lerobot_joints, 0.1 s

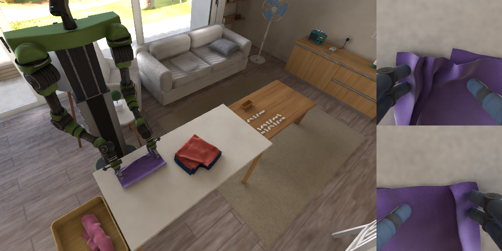R joints -28 -16 93 -38 -39 -127, 409 -103 804, 15 -1 -99, -99 5 -15, 69, tips 0 -44 145, 12 42 146, -12 42 146. L joints -11 -20 96 -23 -30 -150, 410 187 804, 15 2 -99, 99 7 15, 69, tips 0 43 146, 12 -42 147, -12 -42 147. Torso joints 756. Base. Camera 1217 -205 2140, -49 45 -75, 62 78 5
{"right_j1.pos": -28.3, "right_j2.pos": -16.1, "right_j3.pos": 93.1, "right_j4.pos": -37.9, "right_j5.pos": -39.2, "right_j6.pos": -127.0, "right_grip.pos": 54, "right_thumb_x.pos": 0.0, "right_thumb_y.pos": -43.8, "right_thumb_z.pos": 145.4, "right_index_x.pos": 11.5, "right_index_y.pos": 41.8, "right_index_z.pos": 146.2, "right_middle_x.pos": -11.5, "right_middle_y.pos": 41.9, "right_middle_z.pos": 146.5, "left_j1.pos": -11.0, "left_j2.pos": -19.8, "left_j3.pos": 95.8, "left_j4.pos": -23.2, "left_j5.pos": -30.4, "left_j6.pos": -150.0, "left_grip.pos": 54, "left_thumb_x.pos": 0.0, "left_thumb_y.pos": 43.4, "left_thumb_z.pos": 145.7, "left_index_x.pos": 11.5, "left_index_y.pos": -42.3, "left_index_z.pos": 146.7, "left_middle_x.pos": -11.5, "left_middle_y.pos": -42.2, "left_middle_z.pos": 146.5, "t1.pos": 756.1, "forward.pos": 0.0, "left.pos": 0.0, "turn_left.pos": 0.0}

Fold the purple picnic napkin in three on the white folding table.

{"right_j1.pos": -29.6, "right_j2.pos": -17.5, "right_j3.pos": 93.8, "right_j4.pos": -39.5, "right_j5.pos": -39.4, "right_j6.pos": -124.7, "right_grip.pos": 56, "right_thumb_x.pos": 0.0, "right_thumb_y.pos": -43.9, "right_thumb_z.pos": 145.3, "right_index_x.pos": 11.5, "right_index_y.pos": 43.6, "right_index_z.pos": 146.5, "right_middle_x.pos": -11.5, "right_middle_y.pos": 43.8, "right_middle_z.pos": 146.6, "left_j1.pos": -11.1, "left_j2.pos": -21.3, "left_j3.pos": 96.8, "left_j4.pos": -23.9, "left_j5.pos": -29.8, "left_j6.pos": -149.2, "left_grip.pos": 56, "left_thumb_x.pos": 0.0, "left_thumb_y.pos": 43.6, "left_thumb_z.pos": 145.6, "left_index_x.pos": 11.5, "left_index_y.pos": -44.0, "left_index_z.pos": 146.8, "left_middle_x.pos": -11.5, "left_middle_y.pos": -43.6, "left_middle_z.pos": 146.6, "t1.pos": 755.8, "forward.pos": 0.1, "left.pos": -0.2, "turn_left.pos": 0.0}
